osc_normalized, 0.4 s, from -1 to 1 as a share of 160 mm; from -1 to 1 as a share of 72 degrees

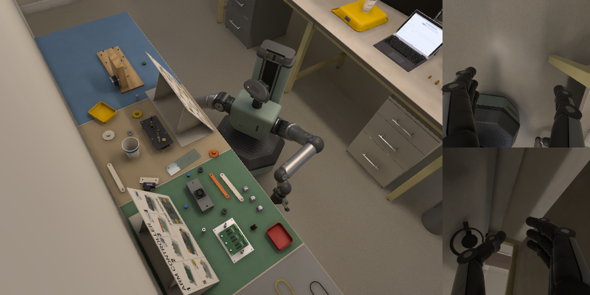R 459 -705 144, 61 -79 0, 33 26 91, 34, tips 0 -27 145, 23 25 147, 0 25 147, -23 25 146. L 558 364 467, 0 0 -100, 77 -63 0, 126, tips 0 76 145, 23 -74 147, 0 -74 147, -23 -74 147. Base. Camera 1375 265 2160, -51 -18 -84, -45 89 8

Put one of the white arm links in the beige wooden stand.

[-0.070, -0.049, -0.140, 0.171, -0.248, -0.179, 0.45, 0.000, 0.000, 0.000, 0.000, 0.000, 0.000, 0.000, 0.000, 0.000, 0.000, 0.000, 0.000, 0.000, 0.000, 0.000, 0.000, 0.000, 0.000, -1.00, 0.000, 0.000, 0.000, 0.000, 0.000, 0.000, 0.000, 0.000, 0.000, 0.000, 0.000, 0.000, 0.000, 0.000, 0.000]
